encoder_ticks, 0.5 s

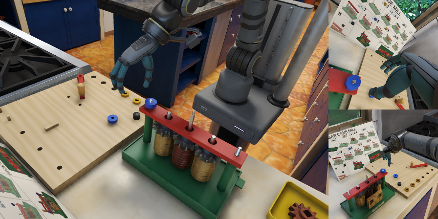R joints 2 7 -4 94 -10 42 18, 542 -61 191, 1 0 -100, 95 -32 1, 50, tips 13 8 104, 18 71 105, 3 70 105. Torso joints 532. Base. Camera 846 267 471, -63 -48 -61, -67 74 11
2073,2132,2001,3122,1933,2526,2249,50,13,8,104,18,71,105,3,70,105,532,0,0,2048

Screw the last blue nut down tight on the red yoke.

2262,2191,2027,3075,2285,2549,1664,50,13,8,104,18,71,105,3,70,105,532,0,0,2048
